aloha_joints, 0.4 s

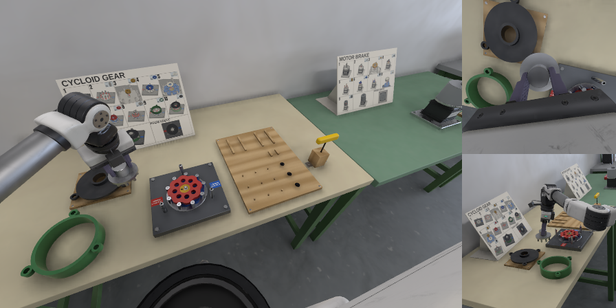R joints -78 98 78 117 91 90 -65, 691 160 111, 23 11 -97, 43 -90 0, 39. Torso joints 603. Base. Camera 246 -27 533, 66 -24 -72, -34 -94 0
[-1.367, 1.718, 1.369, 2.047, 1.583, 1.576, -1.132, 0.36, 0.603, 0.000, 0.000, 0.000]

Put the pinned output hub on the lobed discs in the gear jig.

[-1.285, 1.743, 1.331, 2.261, 1.542, 1.600, -1.368, 0.00, 0.606, 0.000, 0.000, 0.000]
